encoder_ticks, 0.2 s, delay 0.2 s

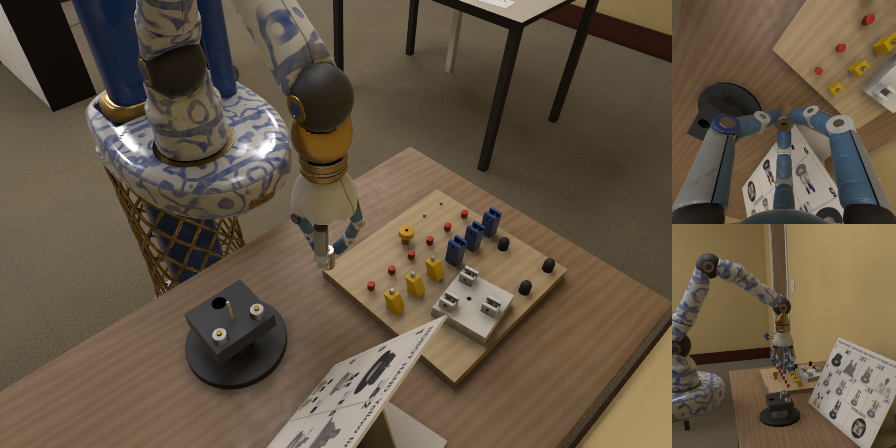R joints 3 21 2 108 -1 51 -13, 487 -14 155, 0 0 -100, 98 20 0, 16, tips 0 -16 145, 14 8 145, -14 8 145. Torso joints 571. Base. Camera 873 -322 704, -54 45 -71, 66 75 -2
2084,2285,2066,3282,2036,2626,1905,16,0,-16,145,14,8,145,-14,8,145,571,0,0,2048

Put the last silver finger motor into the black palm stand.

2219,2221,2020,3377,2040,2598,1723,1,0,-3,138,-3,-1,135,4,-2,135,571,0,0,2048
